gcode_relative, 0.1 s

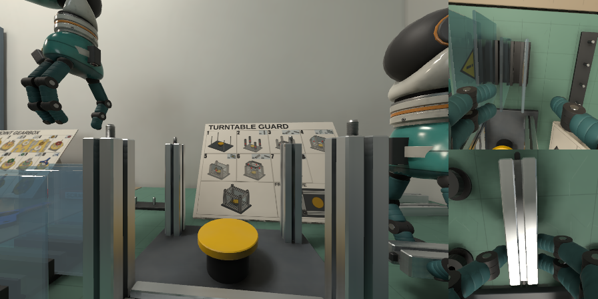R 386 -209 57, 0 0 -100, -100 -1 0, 24, tips 0 -22 145, 12 19 147, -12 19 146. L 448 315 235, 0 0 -100, 100 1 0, 56, tips 0 37 145, 12 -35 146, -12 -36 147. Base. Head 6 0. Camera 191 9 176, 100 10 0, 10 -100 0

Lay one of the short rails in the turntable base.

T1 G91 G1 X-0.6 Y0.9 Z7.4 A0.0 B0.0 C3.1 S9.1
T2 G91 G1 X0.0 Y0.0 Z0.0 A0.0 B0.0 C0.0 S55.7
